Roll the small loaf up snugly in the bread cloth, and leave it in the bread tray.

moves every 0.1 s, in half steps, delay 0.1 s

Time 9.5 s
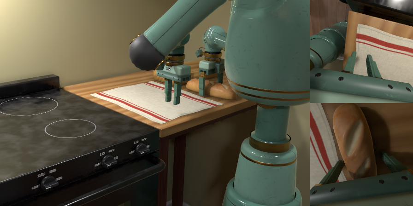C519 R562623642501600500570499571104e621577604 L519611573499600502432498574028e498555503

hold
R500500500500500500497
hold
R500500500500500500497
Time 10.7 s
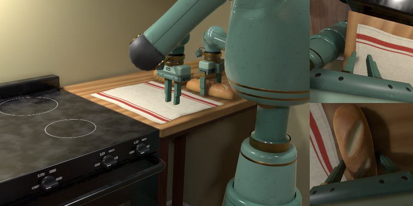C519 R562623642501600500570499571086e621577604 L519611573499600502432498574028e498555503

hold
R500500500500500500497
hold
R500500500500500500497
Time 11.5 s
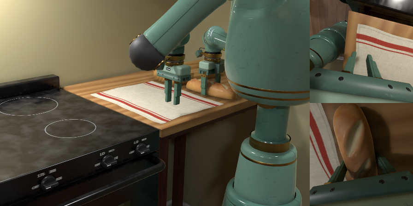C519 R562623642501600500570499571074e622577604 L519611573499600502432498574028e498555503

R500500500
R500500500500500500497
hold
R500500500500500500497
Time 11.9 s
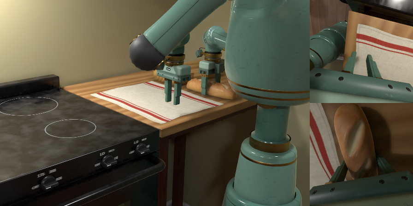C519 R562623642501600500570499571070e622577604 L519611573499600502432498574028e498555503

hold
R500500500500500500497
R500500500500500500497
R500500500500500500497
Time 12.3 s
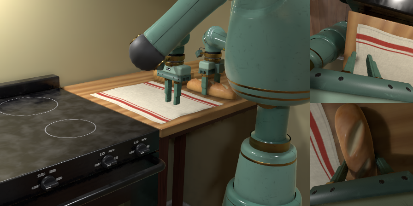C519 R562623642501600500570499571067e622577604 L519611573499600502432498574028e498555503

R500498500500500500497
R500498500500500500497
R500500500500500500497
R500500500500500500497
R502500500500500500497
R502500500500500500497
R502498500500500500497
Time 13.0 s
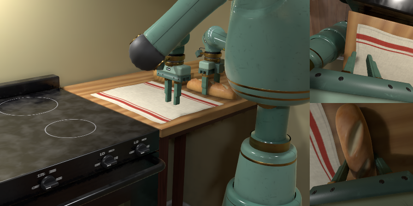C519 R562623642501600500570499571063e621577604 L519611573499600502432498574028e498555503

R502494500500498500497
R500490500500498500497
R500484500500498500497
R500478498502498500497
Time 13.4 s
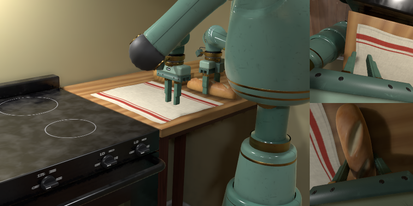C519 R562622642501600500569499572061e621577604 L519611573499600502432498574028e498555503

R498474498502496500497
R498472498500496500497
R498476498500494500497e489498496
R495480497500494500497e497500505
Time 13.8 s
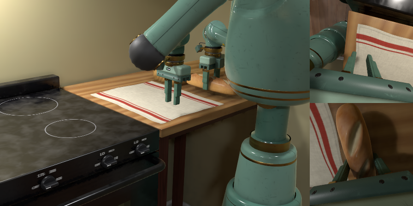C519 R562617642501600501568499574060e619577601 L519611573499600502432498574028e498555503

R493486495500492500497e498500511
R488488492500488500497e495500509
R482488487500484500497e489498508
R475488484500480500497
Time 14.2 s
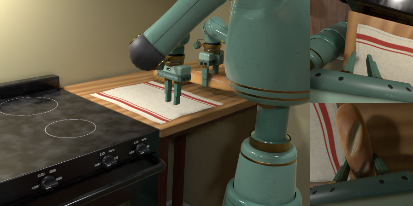C519 R560614641500600501563499578059e618577603 L519611573499600502432498574028e498555503

R466488481500474500497
R462490482500470500497
R460492479500468500497
R457494477500466500497
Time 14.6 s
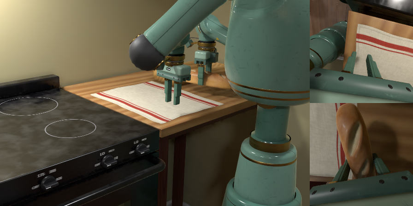C519 R553612638500600501548499588058e614576604 L519611573499600502432498574028e498555503

R455490477500466500497
R455488477500464500497
R455492477500464500497
R455496477500466500497
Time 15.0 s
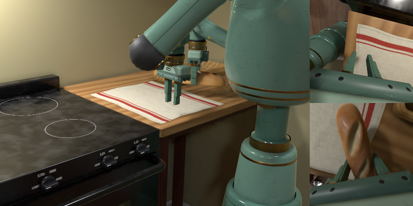C519 R544610633501600501523499597057e607575607 L519611573499600502432498574028e498555503

R458496479500468500497
R460496480498468502497
R462498480498470502497
R462500482500470500497
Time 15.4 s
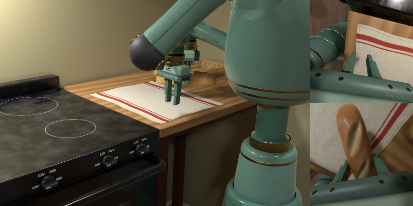C519 R534610629500600501499499600057e601572611 L519611573499600502432498574028e498555503

R463502484500470500497
R461502484500468500497
R460504482500466502497
R460506480500466502497
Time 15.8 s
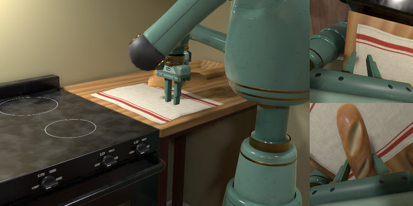C519 R526611625501600501476499597056e595569615 L519611573499600502432498574028e498555503

R460506480500466500497
R460506482498468500497
R463508484498470502497
R469510487500474502497
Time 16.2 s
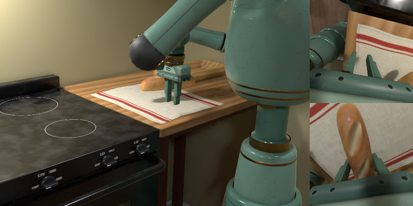C519 R517612622500600501453499588056e588565618 L519611573499600502432498574028e498555503

R474510488500478502497
R478510488498480502497
R484510489500486500497
R489508494500490500497
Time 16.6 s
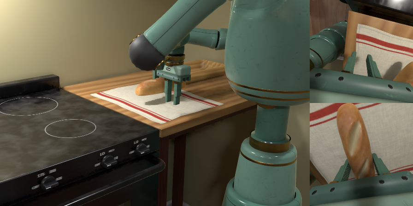C519 R510615619500600501438499578056e583561619 L519611573499600502432498574028e498555503

R493510497500494502497
R498510498500498502497
R500512498500500500497
R498512498500498500497
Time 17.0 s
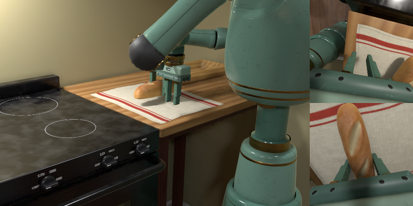C519 R508617618499600502434498575055e581560619 L519611573499600502432498574028e498555503

R498512500500498500497
R500512500500500500497
R500510500500500500497
R500508500500500502497
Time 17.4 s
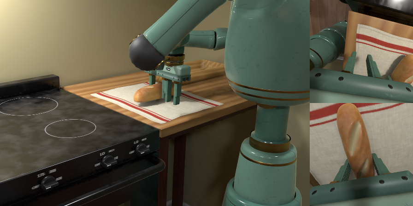C519 R508620618500600501434499575055e581559619 L519611573499600502432498574028e498555503

R500504500500500502497
R500504500500500500497
R500502500500500500497
R500498500500500500497
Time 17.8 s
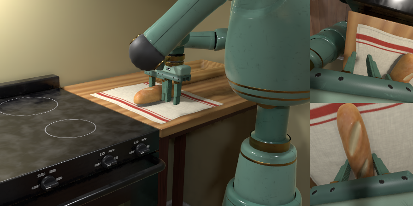C519 R508622618499600502433498575055e581559619 L519611573499600502432498574028e498555503

R502498500500500500497
R500498500500500500497
R502500500500500500497
R500498500500500500497
R502498500500500500497
R500498500500500500497
R500500500500500500490
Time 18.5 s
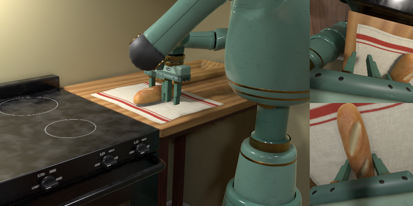C519 R508622618499600501433498575054e581559619 L519611573499600502432498574028e498555503

R500502500498500500490
R500504500498500500537
R500504500
hold
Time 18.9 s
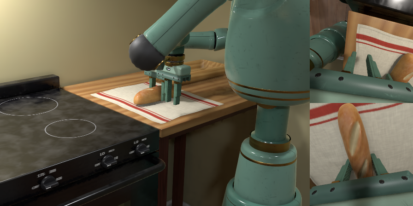C519 R508623618499600501433499575059e580559619 L519611573499600502432498574028e498555503

hold
hold
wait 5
R502492500
R504484499
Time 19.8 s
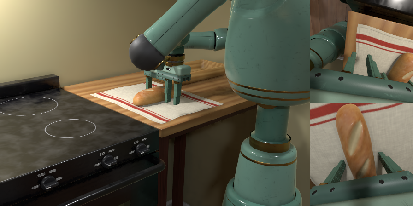C519 R508623618499600501433499575090e580559619 L519611573499600502432498574028e498555503

R507474503
R507466507502500498500
R508460509
R509460507
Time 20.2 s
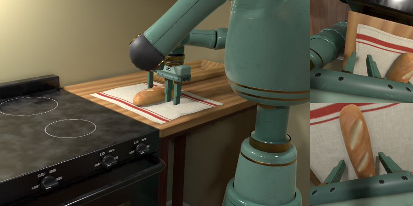C519 R509617619500600501433499575090e582560619 L519611573499600502432498574028e498555503

R509468507
R509476505500500500493e506502509
R516484501
R524490498500500498493
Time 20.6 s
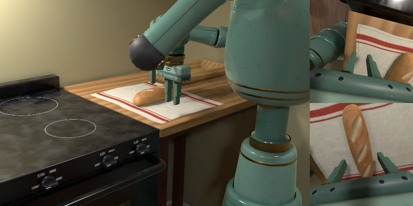C519 R511610620499600501433499575083e583560620 L519611573499600502432498574028e498555503

R538494496
R545492492500500500493
R555494489
R558494486500500500493
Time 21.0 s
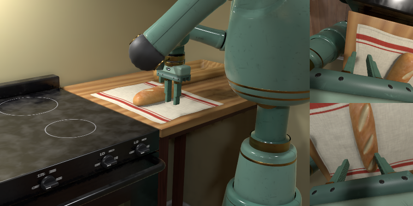C519 R519609619499600501433499575069e589565620 L519611573499600502432498574028e498555503

R558496484
R554498483500500498493
R550500481
R545502478500500498496 L502502500
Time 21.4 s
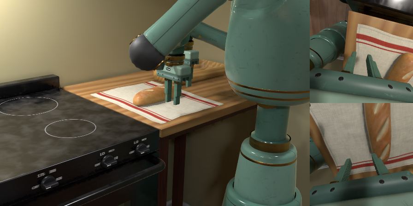C519 R531608616499600501433499575055e600571616 L519611573499600502432498574028e498555503

R537504477 L502506500
R532508476500500498495 L502508500
R530512475 L500510500
R530516475500500500496 L500512502
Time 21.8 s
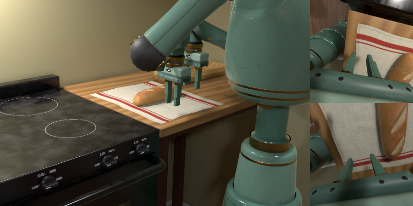C519 R538609611500600501433499575046e607574613 L519612573499600502432498574028e499555503

R530520476500500500500 L502514502
R531522478500500500495 L502514500
R529522481 L500512500
R527520479500498500496 L500512502
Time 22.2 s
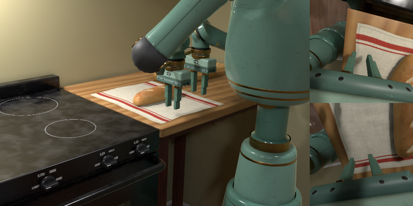C519 R545613606500600501434499575037e614576611 L519615573499600502432498574028e500556503

R523520482 L500512502
R518520487500500498495 L500510500
R513516492 L502506500
R509510494 L502504502
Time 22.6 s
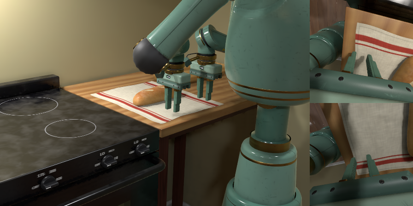C519 R549618603500600501433499574028e619576612 L519617574499600502432498574028e501557503

hold
hold
L500498500
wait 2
L500500500498500500500
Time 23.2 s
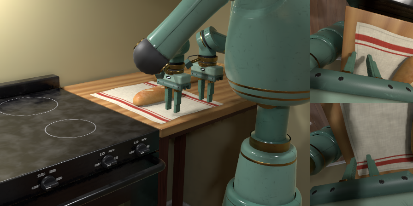C519 R550618602500600501433499574028e620577612 L519618574499600502432498574028e501557503

R500502500500500500506 L500502500498500500506
R500506502 L498504500
R498510502500500502500 L496508503
R496512503 L496512503
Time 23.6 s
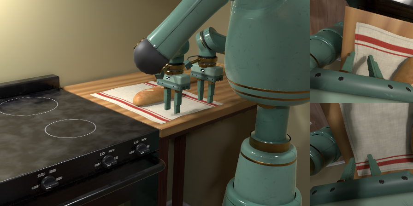C519 R550619602500600501433499574034e620577612 L519618574499600501432499574034e501557504

R496514503 L497514505
R498516502 L497514505
R498514502 L499512504
R498510500498500502500 L498510502
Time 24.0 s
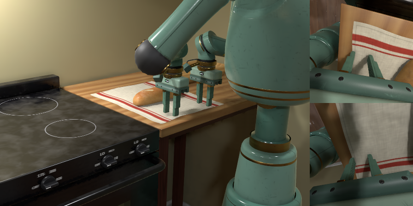C519 R549623603500600501433499574034e620576614 L518622575499600501432499574034e502558504

R500506500
hold
L500500500
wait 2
L500500500
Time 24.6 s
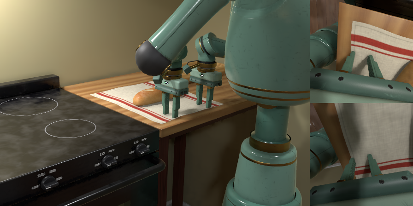C519 R549624603499600501433499574034e620576615 L518623575499600501432499574034e502559505

R500502500 L500502500
R500504500 L500504500
R500506500 L500506500
hold
hold
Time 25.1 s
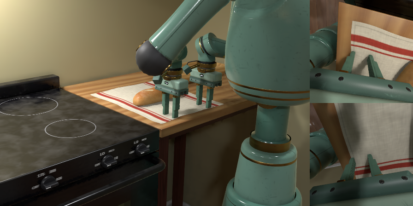C519 R549624603499600501433499574034e620576615 L518623575499600501432498574034e502559505

hold
R500504500 L500504500
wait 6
R500502502500502500495 L500504500500500500494
R498504502 L498504502
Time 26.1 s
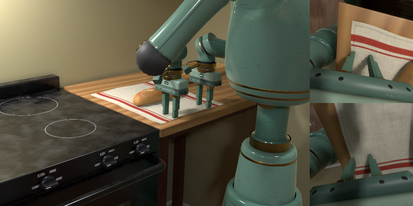C519 R549624603499600501433499574034e620576615 L518623575499600501432499574034e502559505

R497504505500500500496 L499504504500500500490
R497504505 L497504505500498500497
R497504505500500500495 L496504503500498500497
R497504505 L496504503500500500500
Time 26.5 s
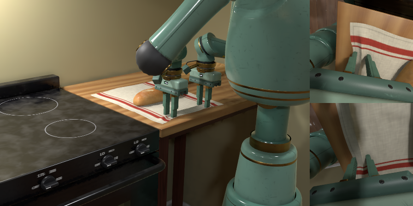C519 R548624604499600500433499575025e620576615 L518623576499600501432499573025e502559505

R497504505502500500497 L496504503500500500497
R497504505 L495504505
R497504505500500500495 L495504505500500500495
R497504505 L494506503
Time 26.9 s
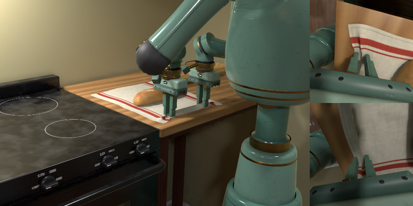C519 R548624604500600501433499575018e619576616 L517623577500600501432499573017e502558506

R497504505500500500497 L494504503500500500497
R497504505 L494504503
R497504505500500500497 L494504503500500502497
R497504505 L494504503
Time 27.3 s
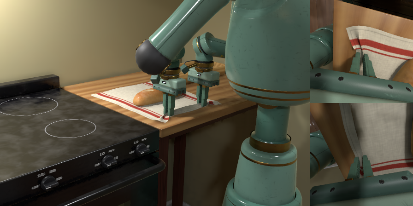C519 R547624605499600501434499575010e618576616 L516623577500600501432499573010e502558506

R497504505 L496504503500500500495
L496504503
L496504503
R498504502 L496504503
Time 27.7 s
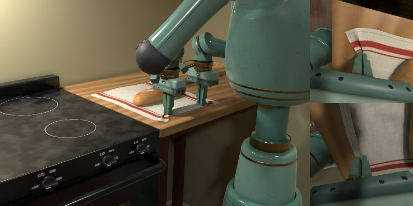C519 R547624606499600500434499575006e618576616 L516623578500600501432499573002e502558507

hold
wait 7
R500500502 L496500501
R499496504 L496496501
R497490505502498502495 L496488503500500502500
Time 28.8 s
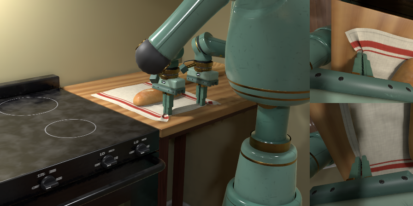C519 R546624606499600500434499575005e618576616 L516623578500600501432499573002e502558507

R495482505 L497480505
R495476505 L497474507
R493474507 L493472507
R493472509 L492470510
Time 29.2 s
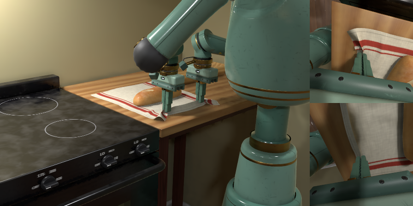C519 R546621607499600501433498574002e617576616 L515619579499600501432498573002e500557508

R494470511 L490468512
R490464512 L490466514
R486460513 L489462516
R484460515 L487462517
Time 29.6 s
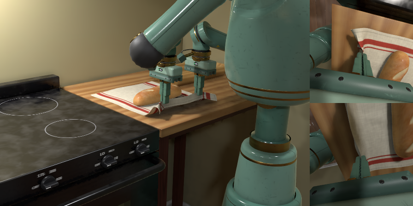C519 R544614609499600501433498574002e614575615 L513612581499600501432498573002e498554510

R483462517 L485462517
R481466518 L483466519
R481470518 L483470519
R481474520502500500500e475492508 L481474520502500502500
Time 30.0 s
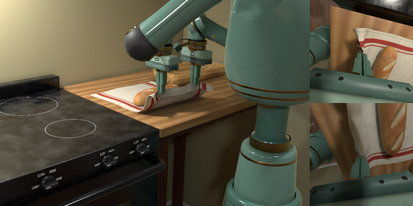C519 R540606613499600501433498574002e609574613 L509605585499600501432498573002e495551514

R481472521e477488530 L479476522
R480474526502500502500e478484546 L480476524
R478476526e479480552 L480476526502500502500
R476478526e479476554 L476476526
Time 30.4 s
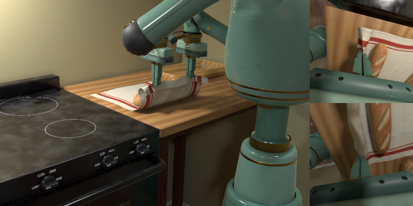C519 R536600618498600503433497574002e603572618 L505599590498600502432497573002e493548517

R476478526500500502500e478474550 L474478525502500502500
R475482529502500502500e480476546 L472482525
R475486529502500502500e481476542 L472488527503500504500
R478490528502500502500e486478537 L476492528
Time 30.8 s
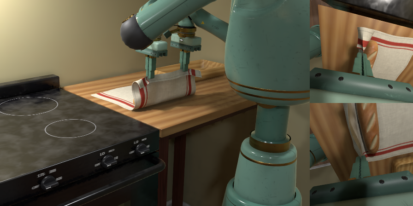C519 R530596623498600504433496574002e599567628 L500595595497600504432496573002e491545522

R480494528503500504500e490480534 L478494526503500504500
R480498526e491480532 L478496526
R480498524501500504500e491478528 L478496524504500501500
R478498524503500504500e491484518 L479496522504500501500
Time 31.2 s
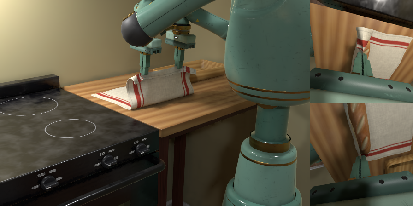C519 R526595629496600505433494574002e596562636 L494594601495600505432493573002e492544526

R479500522503500504500 L483498519503500504500
R481502521 L483500521503500504500
R480502524503500504500 L482502523503500504500
R479504522505500503500 L479506522503500504500
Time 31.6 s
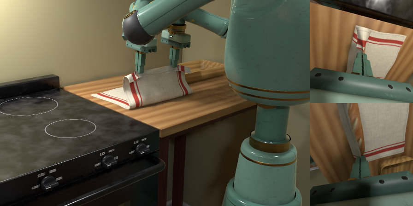C519 R521595634495600506433492574002e593559638 L490594606494600507432491573002e493543530

R481506520 L481510520505500503500
R483508517503500504500 L483510519
R485508517503500504500 L485512519502500502500
R485510519 L485512519503500504500
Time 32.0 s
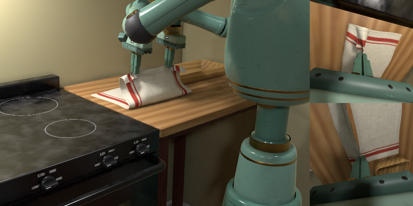C519 R517597639493599508433489574002e591558639 L486596610493599509433489573002e494543533

R487514518502500502500 L485512517
R487514517 L486514515
R486512515 L486516515502500502500
R486512513500500502500 L488516514
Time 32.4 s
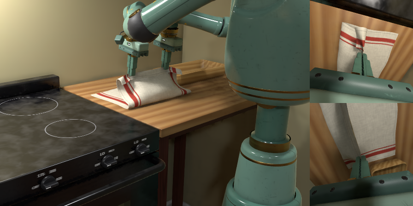C519 R514600643492599510433488574002e589556639 L483599614491599510433487573002e496543537

R490516512503500504500 L488516512
R492518510 L492516510502500502500
R493518509 L492518510
R491518508502500502500 L492520510502500502500
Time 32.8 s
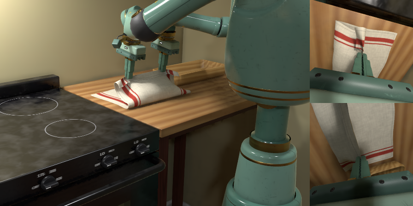C519 R511603646491599511434486574002e588555639 L480602617491599511433486573002e497543540

R493518507 L490518510
R495514507 L493514507502500502500
R497508505500500502500 L497508505
R498504502 L500504502
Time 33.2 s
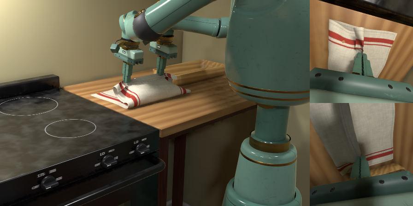C519 R509607647491599512434485573002e587555639 L478606619490599512433485573002e499543542

hold
hold
hold
R498502500 L500500502
R496504501 L501504504
